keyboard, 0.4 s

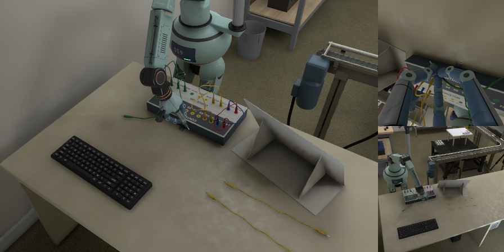R -36 1031 1044, 39 92 5, -51 17 84, 7, tips 0 -18 147, 7 -3 141, -8 -3 141. Base. Camera 1147, 0 71 70, 100 0 0

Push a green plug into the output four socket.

> a38 r28 w74 i17 j18
